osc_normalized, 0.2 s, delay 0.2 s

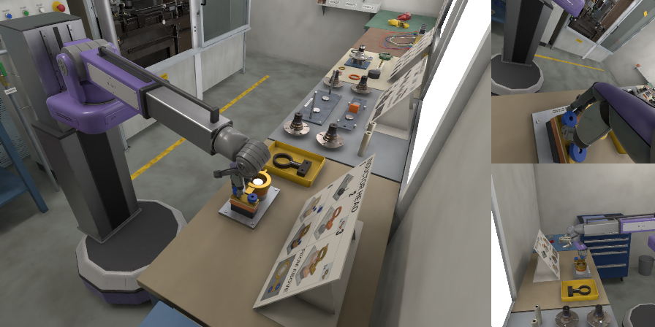R 675 -38 955, 3 -1 -100, -68 73 -3, 24, tips 14 27 122, 24 66 123, 7 66 123, -8 32 78, -18 32 70. Camera 1012 -617 1594, -37 69 -62, 86 50 4

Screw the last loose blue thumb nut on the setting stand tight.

[-0.001, 0.000, -0.004, 0.009, 0.012, -0.624, 0.86, 0.000, 0.000, 0.000, 0.000, 0.000, 0.000, 0.000, 0.000, 0.000, 0.001, -0.004, -0.017, 0.004, -0.002, -0.017]
